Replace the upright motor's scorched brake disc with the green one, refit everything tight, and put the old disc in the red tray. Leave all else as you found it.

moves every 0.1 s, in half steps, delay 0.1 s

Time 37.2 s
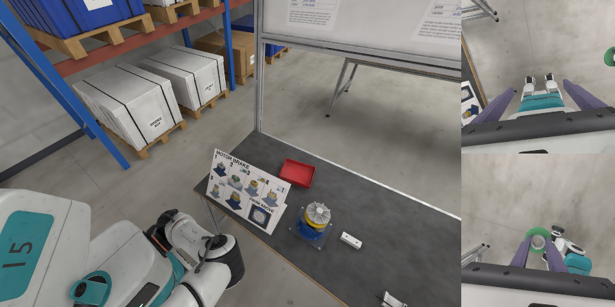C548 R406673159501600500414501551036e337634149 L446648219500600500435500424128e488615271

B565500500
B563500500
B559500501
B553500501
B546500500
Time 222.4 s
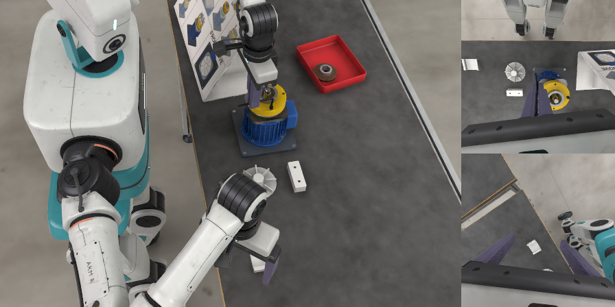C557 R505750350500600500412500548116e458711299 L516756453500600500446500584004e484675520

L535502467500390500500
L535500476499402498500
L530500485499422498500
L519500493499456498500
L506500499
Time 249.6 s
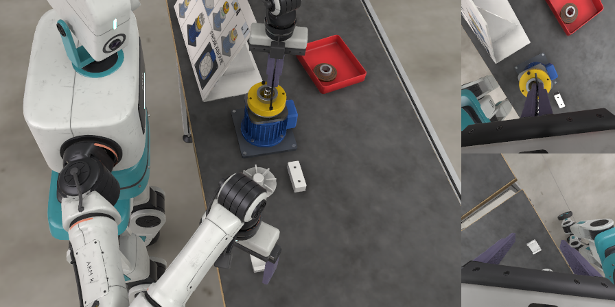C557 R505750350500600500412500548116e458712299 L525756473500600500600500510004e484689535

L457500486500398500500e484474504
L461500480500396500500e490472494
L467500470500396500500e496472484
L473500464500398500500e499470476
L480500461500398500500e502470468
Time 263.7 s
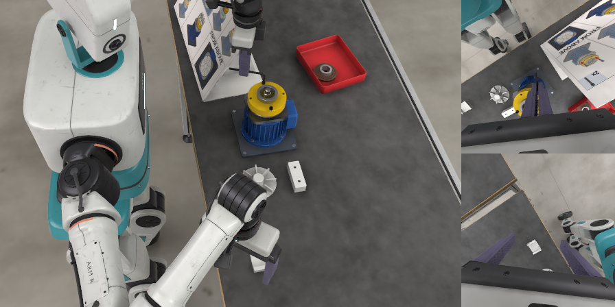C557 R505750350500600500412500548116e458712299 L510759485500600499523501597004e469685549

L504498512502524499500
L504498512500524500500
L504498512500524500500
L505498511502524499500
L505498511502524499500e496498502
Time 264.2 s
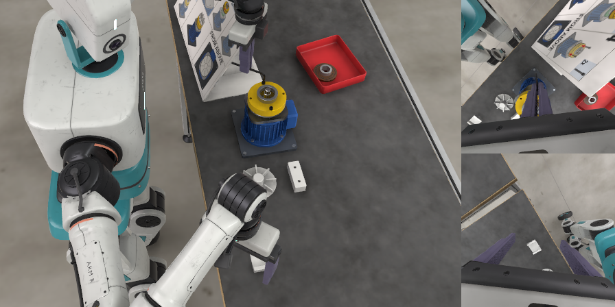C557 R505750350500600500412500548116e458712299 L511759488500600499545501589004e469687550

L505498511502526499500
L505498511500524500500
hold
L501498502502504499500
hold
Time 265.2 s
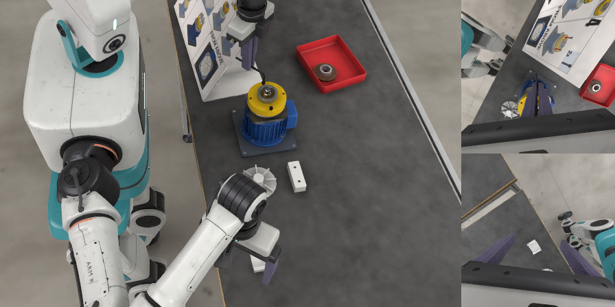C557 R505750350500600500412500548116e458712299 L513759490500600500563500578004e468688551

L509498509500526500500
L509498509502526499500
L509498509502526499500
L509498509502526499500
L511498508500526500500
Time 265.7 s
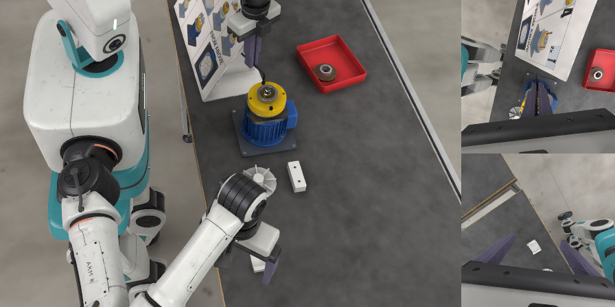C557 R505750350500600500412500548116e458712299 L515759493500600500581500559004e469690552

L510498506500526500500
L510498506501526497500
L512498505501526497500e501496497
L512498505502528499500
L512498505502528499500
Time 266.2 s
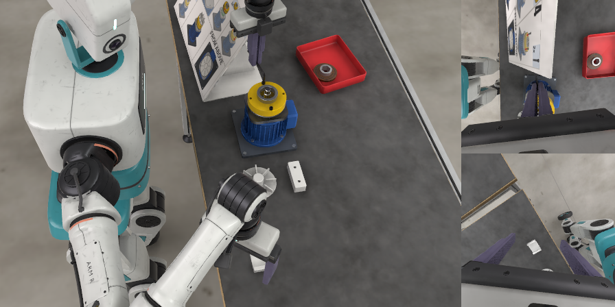C557 R505750350500600500412500548116e458712299 L518759494500600499592500539004e469691552

L512498505500528500500
L513498503502528499500
L513498503502526499500
L513498503502528499500
L514498502501528497500
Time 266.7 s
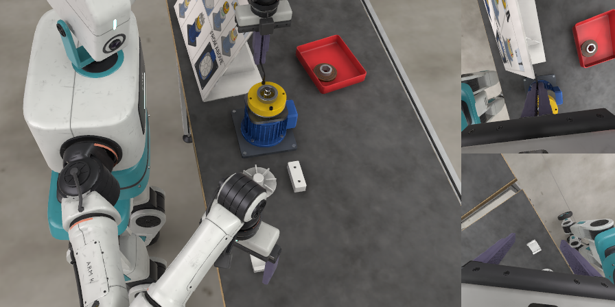C557 R505750350500600500412500548116e458712299 L521759495500600499599501516004e471692551

L513498500501528497500
L513498500502528499500
L513498500500528500500
L515498499499530498500
L514498497501530497500
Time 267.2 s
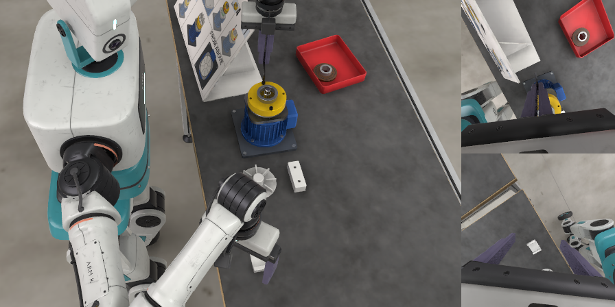C557 R505750350500600500412500548116e458712299 L523759495499600499600501495004e472693550

L514498497501528497500
L513498495501528497500e507494492
L513498495501530497500
L513498495501530497500
L512498494502530499500
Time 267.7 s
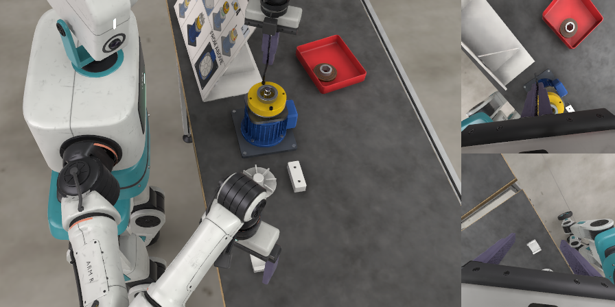C557 R505750350500600500412500548116e458711299 L527759495500600499595500469004e474693549

L514498493502530499500
L513498491499530498500
L513498491499530498500
L513498491499532498500
L512498489501532497500
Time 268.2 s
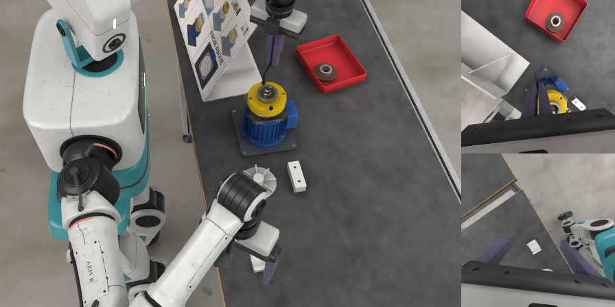C557 R505750350500600500412500548116e458711299 L529759494499600500587501450004e477694547

L512498489501532497500
L512498487499532498500
L512498487499530498500
L511498486499532498500
L511498486498528496500
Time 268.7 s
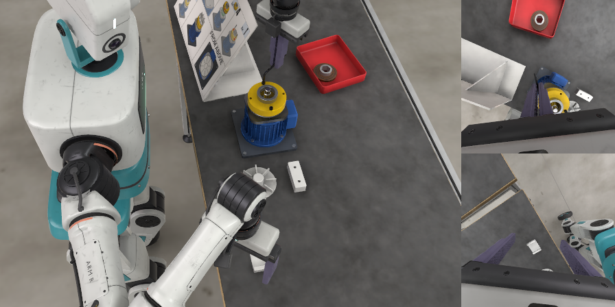C557 R505750350500600500412500548116e458711299 L532759492499600501571501429005e479695544

L508498489498518496500
hold
hold
L500498496499492498500
L495498503499478498500e489490505
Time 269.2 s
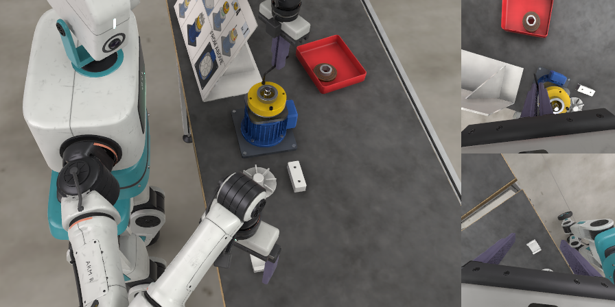C557 R505750350500600500412500548116e457711299 L532759491500600500565500424005e480695544

L489498505499472498500
L488498506500470500500
L491496505499480503500
L496496502
hold
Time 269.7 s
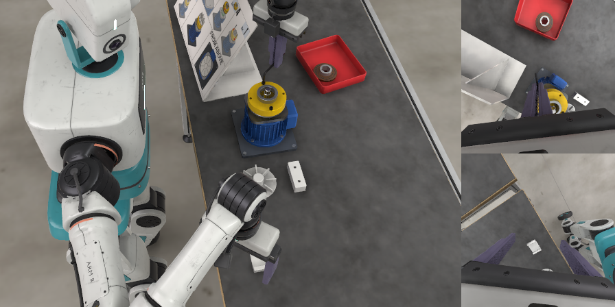C557 R505750350500600500412500548116e458712299 L530759493500600500581500441004e477694546

hold
L500500500
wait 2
L500494500
L500486500
L501476497500504500500
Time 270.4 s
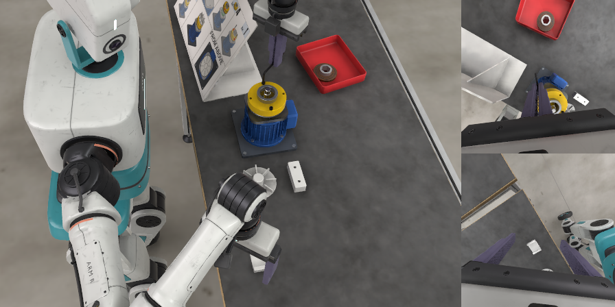C557 R505750350500600500412500548116e458712299 L530758493500600500581500441004e477693546

R501500502501500502460 L502468495500510500500
R501500511505502506460 L499456480500514500500
R504500525513506512460 L493450461500518500500
R509500545524512521500 L479466428500518500500
R512500563536516531460 L467486400500518500500e527476452
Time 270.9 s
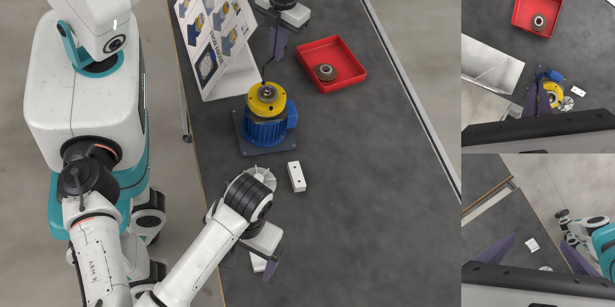C557 R506750354494600507414491550101e462711301 L529747486500600500573500432004e480689540

R515498578541518537460 L463496387500520500500e531474442
R517496586545520540460 L462496385500518500500
R518494588548520541460 L460496386498518501500
R519492587548522541465 L460496386498518501500
R521490586548522541500 L460498386498518501500
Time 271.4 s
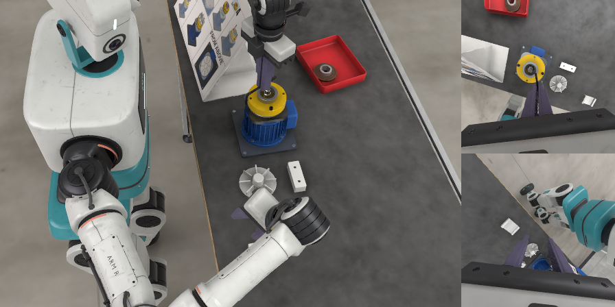C557 R510749376464579549437440550036e473714306 L519745455500600501560500420004e489683521

R522488583548522541500 L462496385498520501500e521484413
R524486582548522541500 L464496393497520499500
R526486581548522541500 L467496404497518499500
R526486581548520541500 L478498430498516501500
R526486579545520540500e518540518 L488500454500514500500
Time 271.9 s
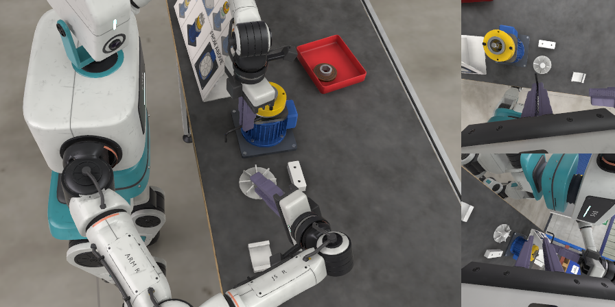C557 R517746399454531583477405523024e481724311 L509745426500600500544500410004e493680498

R518488567534516532500 L495500478499510498500
R505490558522512520500
R493494553512506510500 L498498501498500501500
R485498550506502504500
R480500548
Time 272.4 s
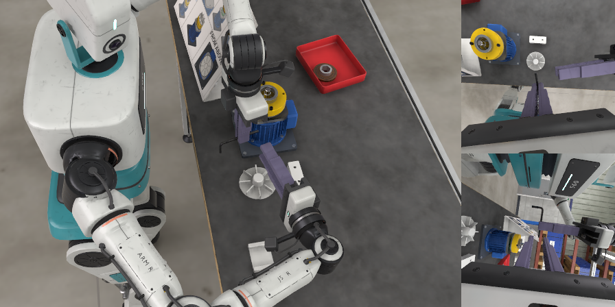C557 R519743416460501592500400501024e484731315 L507744422500600500539500408004e493681496

R479500547
R482500540
R488500529500502500476
R494500514
hold
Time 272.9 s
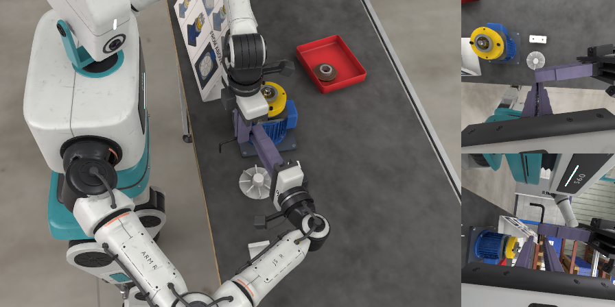C557 R515743427461500592500400500024e485732316 L508744422500600500539500408004e493681496

hold
hold
hold
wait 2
L503500501500500500520
hold
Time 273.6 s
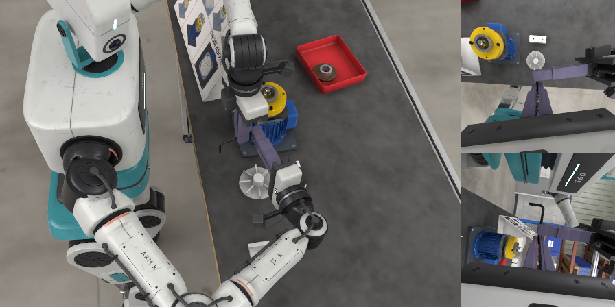C557 R515743427461500592500400500004e485732316 L508745422500600499539500408004e493681496

hold
L500498500
hold
hold
R500500500
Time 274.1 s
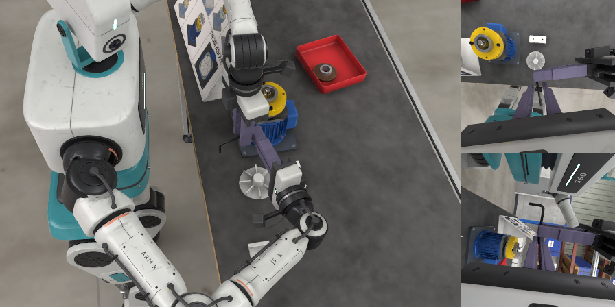C557 R515743427461500592500400500004e485732316 L508744422500600500539500408024e493681496

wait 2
L500490500
L500474500
L500456500
R501500497 L498446501
R505500488 L498454501
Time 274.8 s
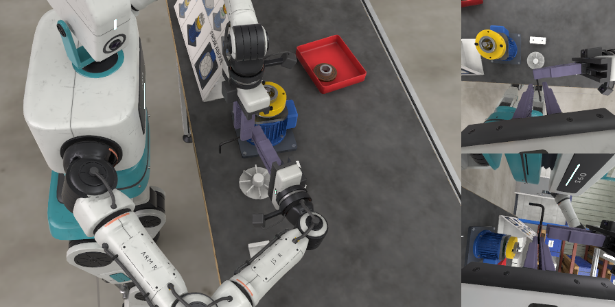C557 R515743427461500592500400500004e485732316 L508736422500600499539500408024e492678495

R511500474499498498500 L500468500
R515504454496496493500 L500484500
R516512438493490486500
R507524434486478471500e514472506
R495536437476468458500e522468513
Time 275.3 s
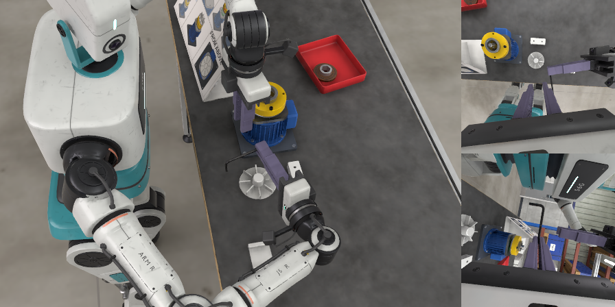C557 R518746414454511588487401505004e485729315 L508731422500600500539500408024e491676495

R492542439472464449500e523470515
R492544437471462447500e517468512
R494544436472462449500
R498544434472462449500
R500542433471462447500
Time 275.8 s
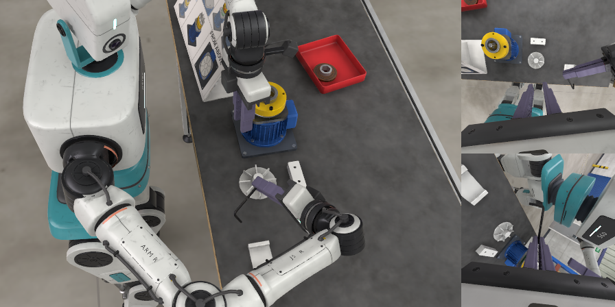C557 R516758396444556561439422516004e489721317 L508731422500600500539500408024e491676495

R502540434471464447500
R502540434472464449500
R504538433472464449500
R507536434472464449500
R509534435473464451500
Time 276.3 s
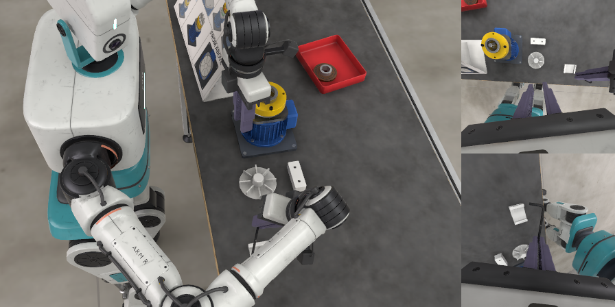C557 R517769377467591524406465504004e483716312 L508731422500600500539500408024e491676495

R509534435473464451500
R510536436474466453500
R509546455480476465500
R503556476490486480500
R502550490496494493500
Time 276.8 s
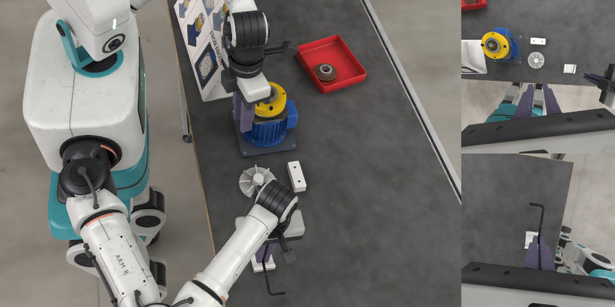C557 R519781364499600501402499481004e472717305 L508731422500600499539500408024e491676495

R501536497
R500518500e502498499
hold
hold
hold
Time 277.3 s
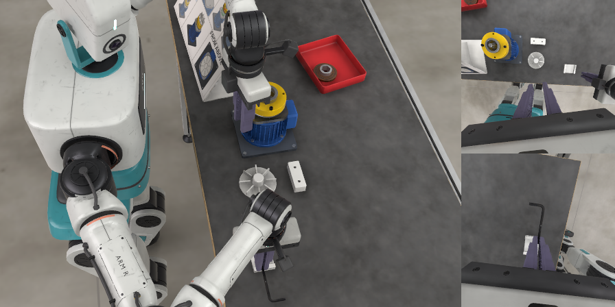C557 R519786364500600500402500481004e472717305 L508731422500600500539500408024e491676495

R498504510
R494510523
R491518545
R490526564
R485530577
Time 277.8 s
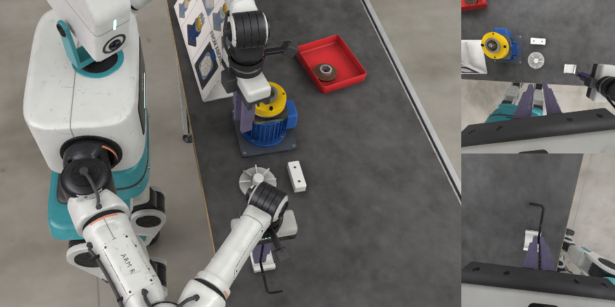C557 R518789371500600500402500481004e475718307 L508731422500600500539500408024e491676495

R485532581499500498500
R487530572
R490528555
R495530530e519510520
R497532508e505506506
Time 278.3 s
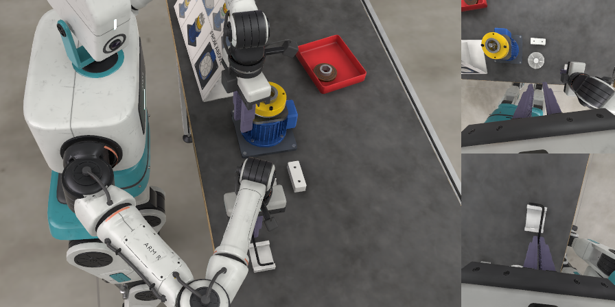C557 R515797389500600499402500481004e489723318 L508731422500600500539500408024e491676495

R498526501
R500518500500500500518
R502510499
hold
hold
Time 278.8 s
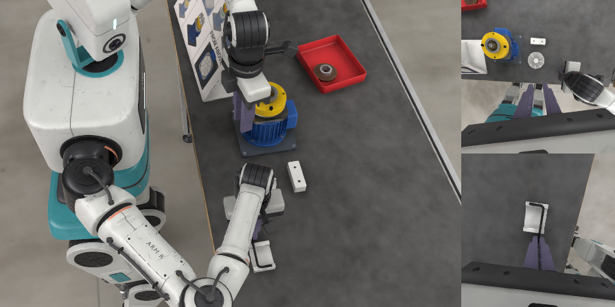C557 R515802389501600499402500481004e490724319 L508731422500600500539500408024e491676495

hold
R500500500
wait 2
R500488500
R500474500
R500458496
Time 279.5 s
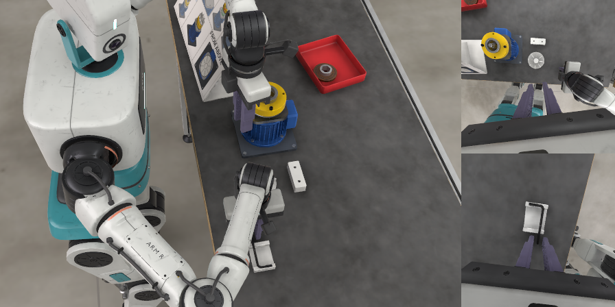C557 R515801389500600499402500481022e490724319 L508731422500600500539500408024e491676495

R503444487 L500502500
R508442467 L503514501500502500500
R512444444 L508530503
R512446431 L513554504500506500500e511518508
R513450428 L517576507500508500500
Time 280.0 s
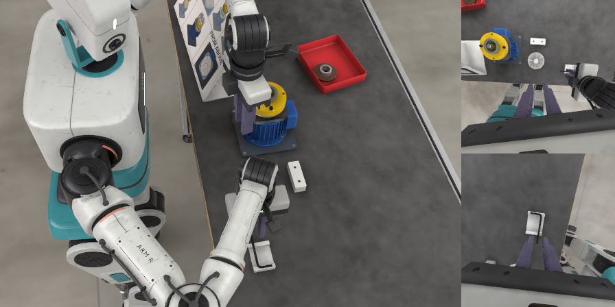C557 R516786380501600500402501481022e482717311 L509736423500600499538500408024e492679496

R514456435 L521590510500508500500
R512462444 L523596511499510498528
R509472460 L522598509499510498500
R504482473 L522600509500510500500
R501492488 L523600511500510500500
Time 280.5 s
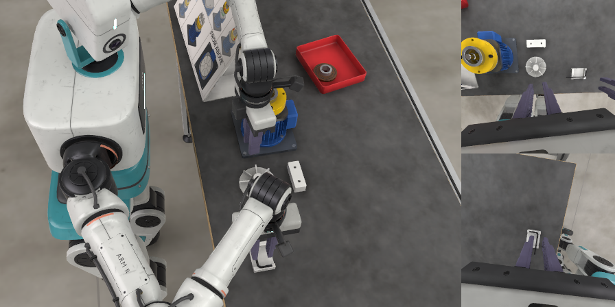C557 R519776366501600500402501481022e474715306 L514759425500600500530500405024e497689498

R501498497 L523598511500510500500e513546503
L521592510499510498500
L518582509499508498500
L512560505500506500500
L505538502
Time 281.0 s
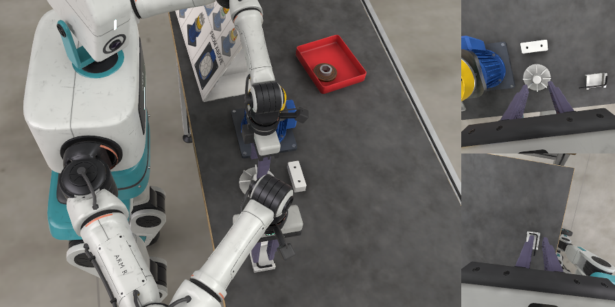C557 R519775364500600500402500481022e473715306 L520787428500600500521500402052e501704499

L500518500
hold
hold
hold
L500510500500500500492
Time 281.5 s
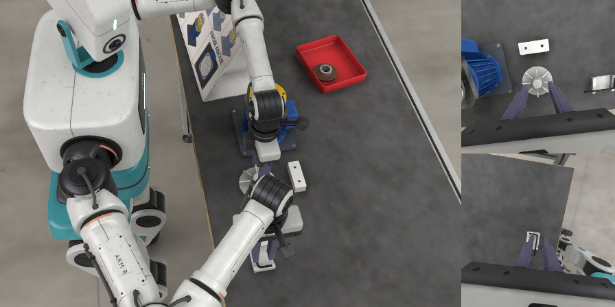C557 R519775364500600499402500481022e473715306 L520791428500600500520500402052e501705499

L499520503
L499530503502498499500
L501534502
L500530500
L500522500
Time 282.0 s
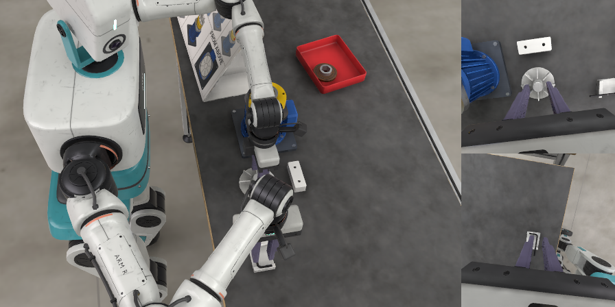C557 R519775364500600500402500481022e473715306 L520798428500600501521501402044e502709498

L500512500
hold
hold
L500500500499500498460
L501500502499500498460
L501500502500500500460
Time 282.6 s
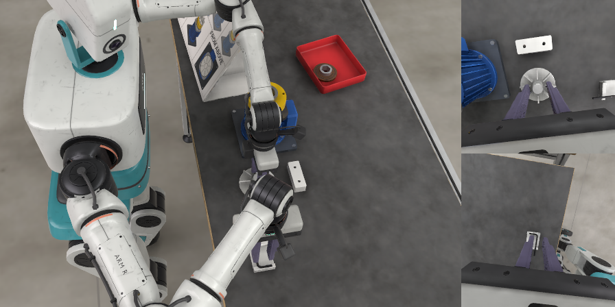C557 R519775364500600500402500481022e473715306 L520800428501600500521500402044e502710498

hold
L499500498500500500471
hold
hold
hold
